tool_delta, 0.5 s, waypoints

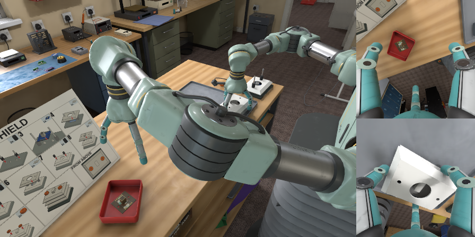R 218 624 855, 0 100 0, 66 0 75, 118, tips 0 -67 147, 57 33 147, -59 34 147. L -145 435 459, 0 100 0, 54 0 84, 142, tips 0 82 147, 71 -41 147, -71 -41 147. Base. Camera 655, -3 62 78, 100 5 0

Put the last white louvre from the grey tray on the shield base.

R501501484500500500482t500504500i491496501m508496501 L500500500 B500500500
